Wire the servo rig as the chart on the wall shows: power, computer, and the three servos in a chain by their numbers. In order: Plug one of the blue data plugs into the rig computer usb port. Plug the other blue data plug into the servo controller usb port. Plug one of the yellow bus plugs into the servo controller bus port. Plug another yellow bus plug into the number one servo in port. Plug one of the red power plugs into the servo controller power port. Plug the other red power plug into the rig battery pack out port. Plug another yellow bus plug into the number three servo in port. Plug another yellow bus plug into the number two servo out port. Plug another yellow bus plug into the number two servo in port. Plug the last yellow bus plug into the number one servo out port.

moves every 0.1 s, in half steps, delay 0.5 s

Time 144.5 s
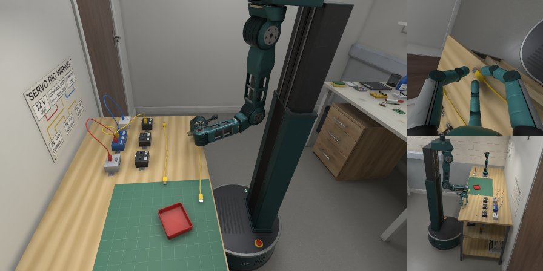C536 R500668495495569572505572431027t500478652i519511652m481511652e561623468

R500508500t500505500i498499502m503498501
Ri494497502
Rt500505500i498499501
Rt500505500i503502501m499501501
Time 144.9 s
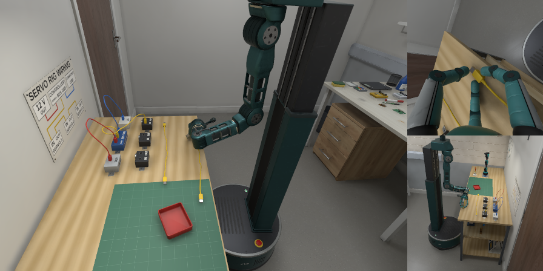C536 R498673496494569572505572431026t500478652i518510651m482510652e560623467

Rt500507497i492495495m509495495
Rt500515491i480488487m521488487
Rt500522485i469482477m531482476
Ri469482476m531482475
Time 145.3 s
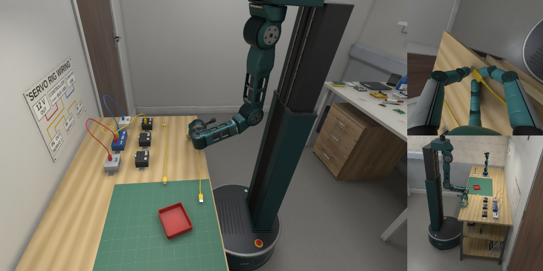C536 R498673496494569572505572431019t500482652i515509652m485509652e559623467

Ri468481474m532481473
Rt500505497
Rt500507495i465480469m535480468
Rt500508495i464479468m536479467
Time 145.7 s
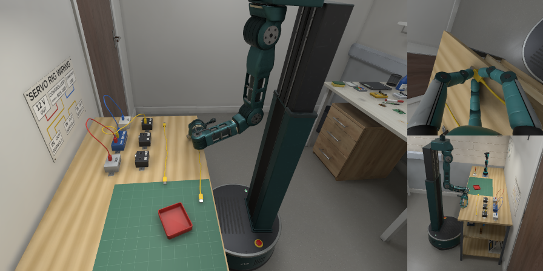C536 R498673496494569572505572431011t500491649i514508651m486508651e559623467

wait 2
R502492500
R500482500498502502500
R494478499488508513500i463480467m537479467
R488482498478516525500i463480467m537479467
R479482493471520534500i463480467m537480466
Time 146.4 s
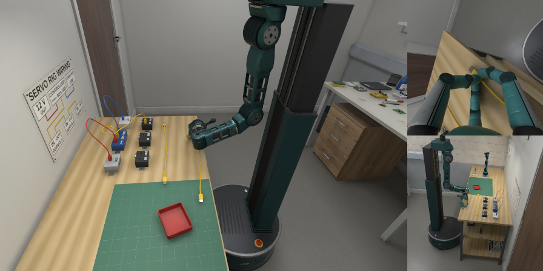C536 R498673496494569572505572431005t500502641i513507651m487507651e559623467

R469482490469520536500i463480467
R461482487469520534500t500507495i463480467m537480466
R456480484469520534500i463480467m537480466
R452480481469518534500i463480467m537480466
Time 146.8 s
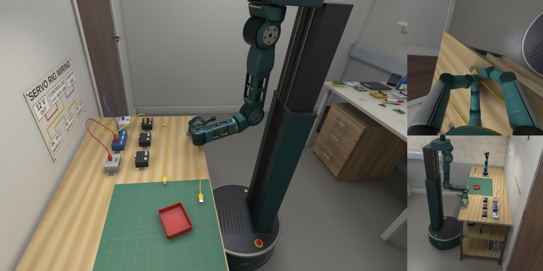C536 R497670495492573568498568426005t500503642i513507651m487507651e561623467

R448480481469516534500i463480467m537480466
R446480479469516532500i463480467m537480467
R442480478470516530500i463480467m537480467
R440480478470516530500t500507496i463480467m537480466
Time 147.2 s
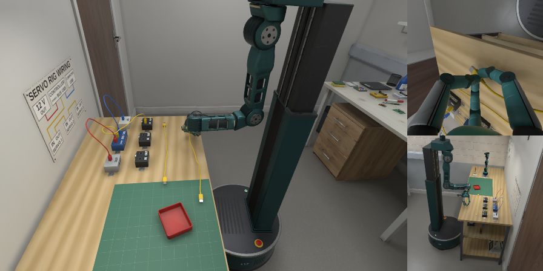C536 R490666493480583552470545416005t500503642i513507651m487507651e560623466

R439478475470514530500i463480467m537480466
R439478475470514526500i463480467m537480466
R437478475468514526500i463480466m537480466
R437478475468514524500i463480466m537480466
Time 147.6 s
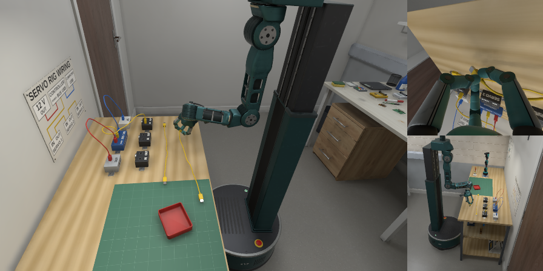C536 R478662488464586536452515414005t500503642i513507651m487507651e555623465

R437476475469514522500i463480466m538480466
R439478475469514520500i462481467m538480466
R441480476469514518500i462481467m538481466
R443482476468514514500i462481467m538481466
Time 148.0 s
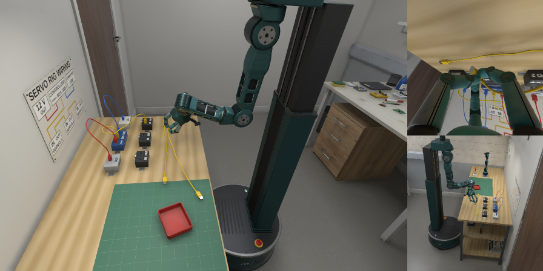C536 R464657483449583522442485420005t500503642i513507651m487507651e548623464

R446484479466516512500t500506496i462481466m538481466
R454492482466518510500i462481466m538481466
R462500485467518506500i462481466m538481466
R473510490467518502500i462481466m538481466
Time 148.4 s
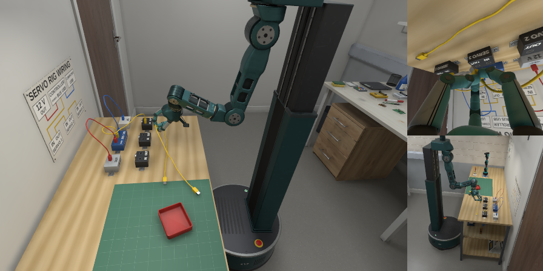C536 R450652477437577509438458433005t500503642i513507651m487507651e539622463

R485520494468520500500i462481466m538481466
R494524497470520496500i462481466m538481466
R498524500475516494500t500510493i463479467
R500518500480512495500m537479467
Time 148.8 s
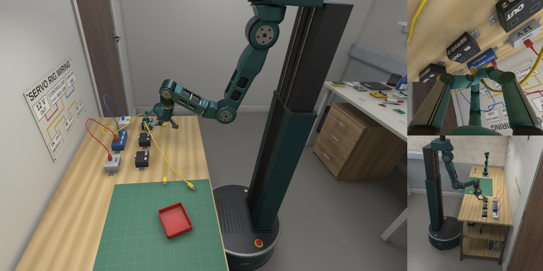C536 R439650472431573499435439454005t500503642i513507651m487507651e530620464

R500514500486510498500
R502508500492506499500
hold
hold
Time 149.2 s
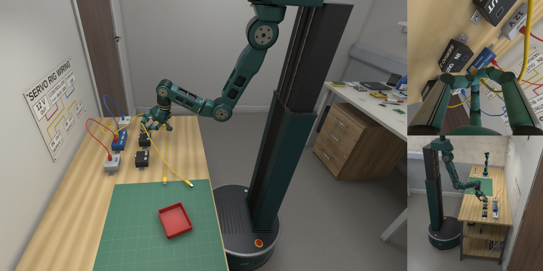C536 R436654471432573493430432479005t500503642i513507651m487507651e526619466

hold
hold
hold
hold
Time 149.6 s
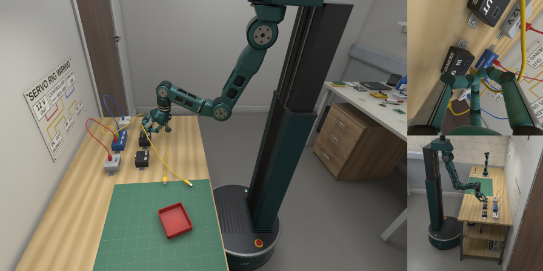C536 R436657471432573490428431490005t500503642i513507651m487507651e526619467

R498508500
R498516500502502498500
R500516500
R500514500
R500514500
R500512500
R502512500
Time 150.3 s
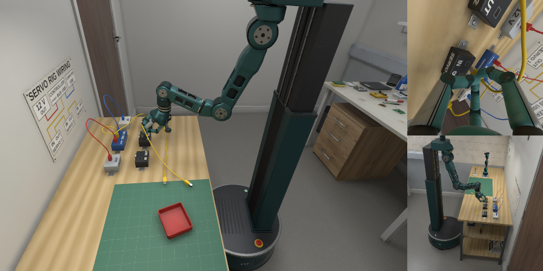C536 R436658471432573491428432490005t500503642i513507651m487507651e526619467

R502514500
R500514500
R500514500
hold
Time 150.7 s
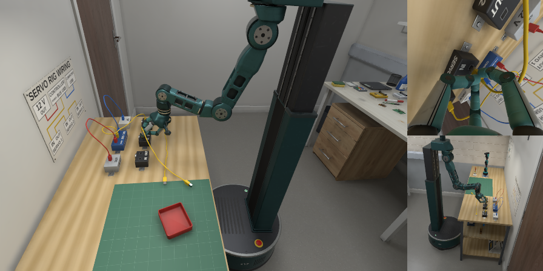C536 R435661471433573492427432490005t500503642i513507651m487507651e526619467

hold
hold
R500514500
R502520500
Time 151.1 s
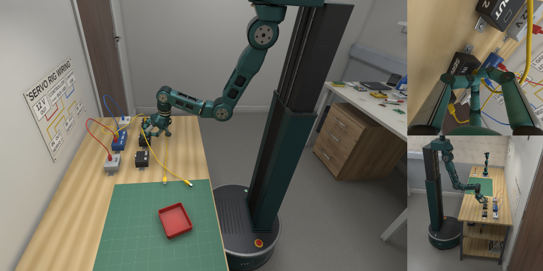C536 R436663471432573492428432490005t500503642i513507651m487507651e527619467

R504524501
R502526500
R502528500
R502530500
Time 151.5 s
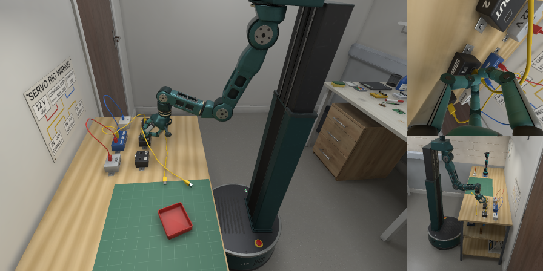C536 R436663471432573492428431490005t500503642i513507651m487507651e527619467

hold
hold
R500514500t500506496i470483477m530483477
R498504500t500502499i489493494m512493494
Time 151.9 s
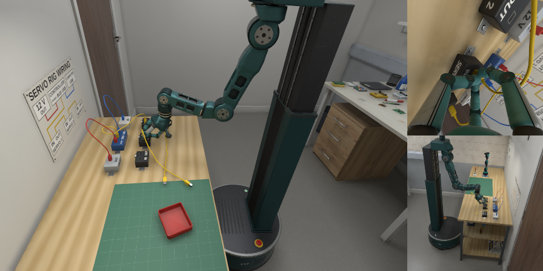C536 R436664471431572492429431490006t500504641i513507651m487507651e528619467

R498502500t500500499i500500501m500500501
Rt500499499i501500500m499500500
R498502500t500498499i501501499m499501499
R500498500t500497501i501501499m499501499
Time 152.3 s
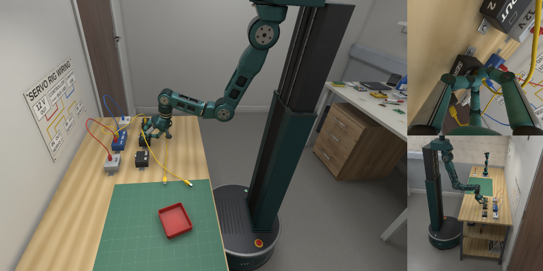C536 R436665471431572492429430490007t500505640i513507651m487507651e528619467

R504492501t500491504i503502500m496502500
R510486501t500484508i505503501m495503501
R520484503t500483509
R530484504t500486507i501501501m499501501
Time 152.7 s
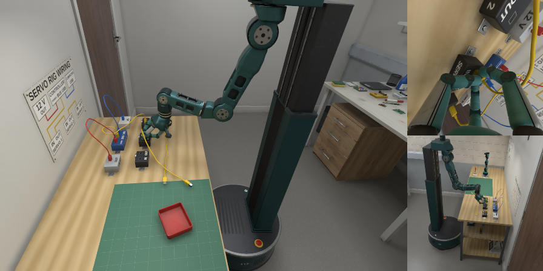C536 R436665471432573492428432490009t500504640i515509652m485509652e527619467

R542484504t500490504
R550484505t500494502
R557482508t500496501
R560478506498502502500
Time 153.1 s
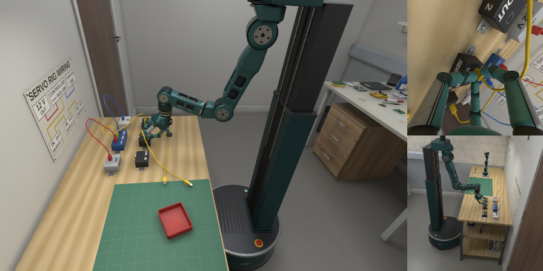C536 R438663471433573492427432490018t500492646i519511652m481511652e528619467

R551482497488514502500
R541490483477526503500
R539496467470530500500
R543500453464530495500
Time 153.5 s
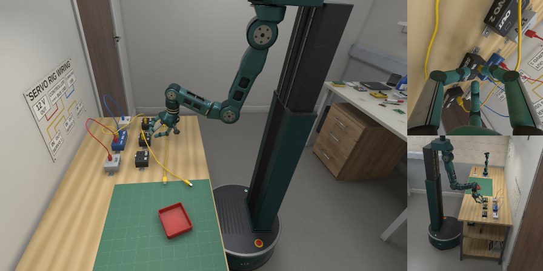C536 R447659472433573492427432490027t500480652i519511653m481511653e535621467

R546504444465528491500
R547506440465524489500
R545506436466520485500
R541508433464518481500
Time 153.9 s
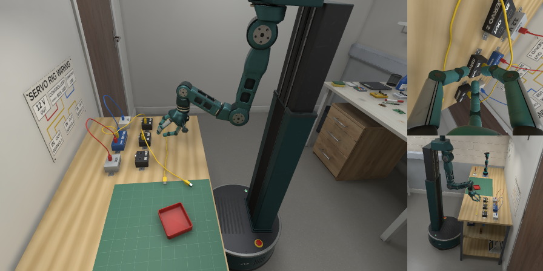C536 R458656470430571492428431507028t500478652i519511653m481511653e546623466

R538508430465516477500
R536510430465516473500
R532510430468514469500
R530510431470512468500
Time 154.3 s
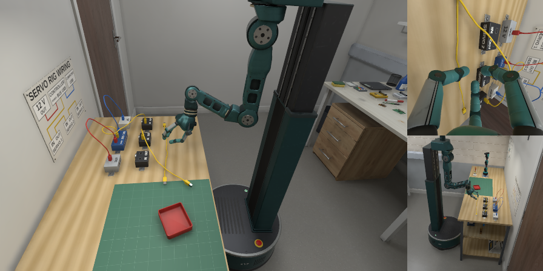C536 R467656458433573488429441539028t500478652i519511653m481511653e555623464

R527510433471510464500
R525510433473510458500
R519510436476510456500
R519510438476508454500
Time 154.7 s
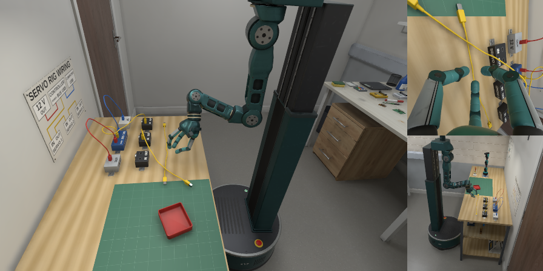C536 R476659442444580476427467560028t500478652i519511653m481511653e559623464

R516510444478508451500
R513510447481508449500
R512510453483508447500
R509512461485506447500
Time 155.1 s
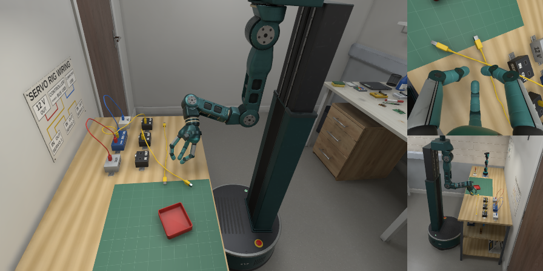C536 R482661427466586463428501570028t500478652i519511653m481511653e555623464

R506512471488506452500
R503510480492506458500
R502508488494504467500
R501506494495504477500
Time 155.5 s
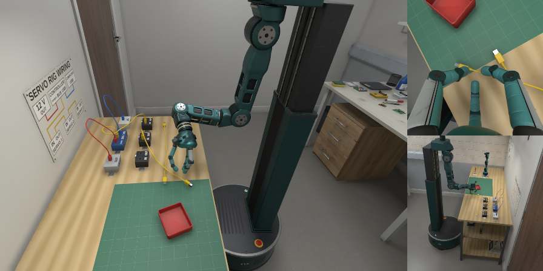C536 R486663414495587451440537571028t500478652i519511653m481511653e545623463

R500504498498502488500
hold
hold
hold
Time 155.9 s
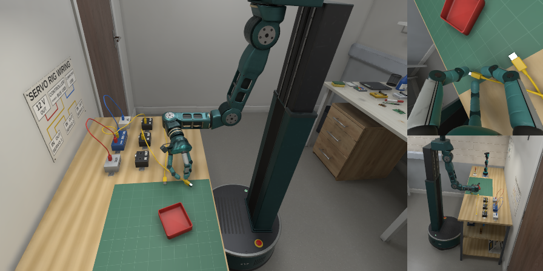C536 R488665408522579443461560569028t500478652i519511653m481511653e535621462

hold
hold
R510510499
R520520501500502500500
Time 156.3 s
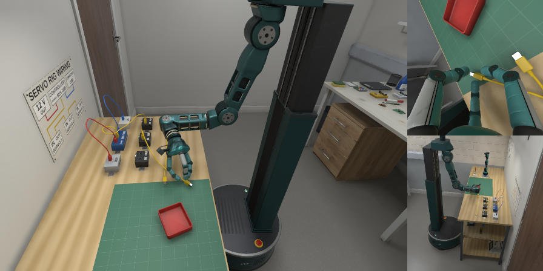C536 R489666407528576442467564569028t500478652i519511653m481511653e531620461

R516526500
R506526501
R500518500
R498510500
R498504500
hold
